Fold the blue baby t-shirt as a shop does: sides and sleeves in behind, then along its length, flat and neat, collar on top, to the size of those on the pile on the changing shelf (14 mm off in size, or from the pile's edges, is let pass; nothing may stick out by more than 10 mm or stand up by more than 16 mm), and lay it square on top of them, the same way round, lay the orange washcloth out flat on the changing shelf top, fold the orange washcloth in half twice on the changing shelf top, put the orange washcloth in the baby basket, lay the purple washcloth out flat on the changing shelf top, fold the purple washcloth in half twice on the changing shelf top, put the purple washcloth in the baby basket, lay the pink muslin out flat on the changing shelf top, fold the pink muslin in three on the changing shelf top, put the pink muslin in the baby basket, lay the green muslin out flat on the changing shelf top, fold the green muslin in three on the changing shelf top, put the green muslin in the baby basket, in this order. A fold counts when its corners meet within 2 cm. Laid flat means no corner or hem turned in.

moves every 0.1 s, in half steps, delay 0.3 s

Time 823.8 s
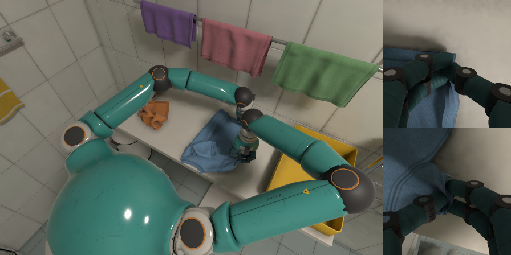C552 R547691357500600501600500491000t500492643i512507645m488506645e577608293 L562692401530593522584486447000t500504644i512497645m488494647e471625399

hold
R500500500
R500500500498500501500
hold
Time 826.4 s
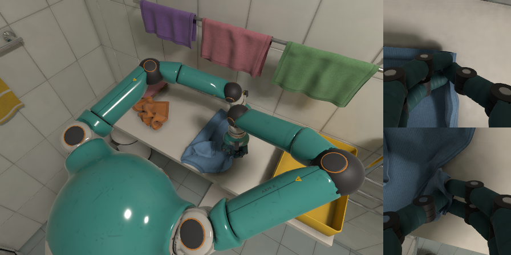C552 R539687363509600505599492492000t500492643i512507645m488506645e572603303 L558691404542590513580470449000t500504644i512497645m488494647e460623410

R478500515503500495500e480486526 L489500509495500494500
R477504513503500495500 L491502507495502494500
R478504515 L491502507495502494500
R478504515502500496500 L491504507495500494500
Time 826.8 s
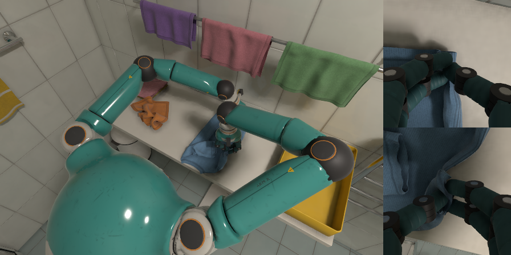C552 R534686367512599507599488491000t500492643i512507645m488506645e569601308 L556690406547588509579463451000t500504644i512497645m488494647e456623413

R480506513503500495500 L491504507495500494500
R478506515503498495500 L489504506495500494500
R477506516503498498500 L489502506495500494500
R477506516502500496500 L491504507495500494500
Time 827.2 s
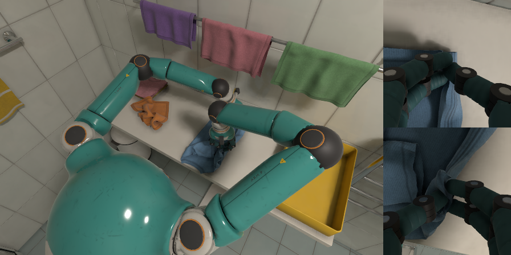C552 R529686370516598509598484491000t500492643i512507645m488506645e564599315 L554691408551586505576457452000t500504644i512497645m488494647e451625417

R477508516503500495500 L490506510493502495500
R474508516503500495500 L489506509495502497500
R472510517502500496500 L487506510496500495500
R472512517502498496500 L489508509496500495500
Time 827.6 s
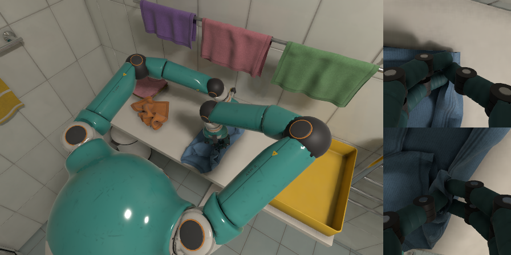C552 R525688373519598511598482491000t500492643i512507645m488506645e561599320 L552692409555584503575453453000t500504644i512497645m488494647e448626419

R474512516502498496500e470496529 L489508509496502495500
R485506510502500496500 L492504506
L497502502499500498500
hold
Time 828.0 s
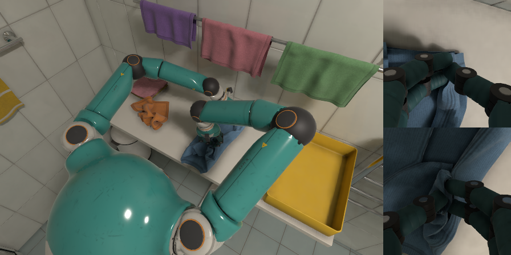C552 R519690377523597513597478492000t500492643i512507645m488506645e554598328 L550693411558582499572448454000t500504644i512497645m488494647e443629422

hold
hold
hold
hold
